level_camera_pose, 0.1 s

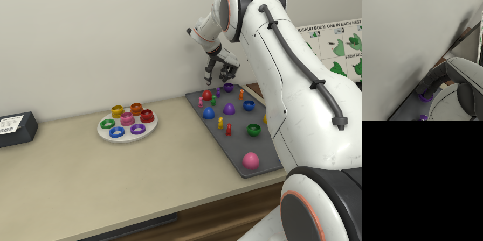R 136 438 1002, -16 96 24, 86 1 52, 58, tips 21 27 177, 34 106 178, 9 106 178, -14 57 94, -30 55 84. Base. Camera 521, -3 55 84, 100 6 0
R534610500484596524586501552058t500500500i500500500m500500500r500500500l500500500 B500500500

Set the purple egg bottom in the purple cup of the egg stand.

R546610505485596525586501551058l500501500
